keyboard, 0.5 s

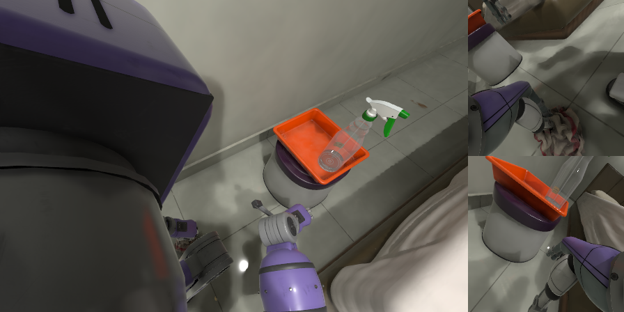R 182 642 146, 0 100 0, 87 0 50, 96, tips 15 -12 123, 21 106 124, 4 106 125, -13 107 122. L -185 812 118, -11 99 -6, -98 -12 -16, 0, tips 16 -37 125, 22 -50 126, 8 -49 125, -13 -47 121. Head 60 58. Camera 871, 0 85 53, 100 0 0

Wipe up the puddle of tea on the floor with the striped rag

L> d17 f38 s7 k2 e7
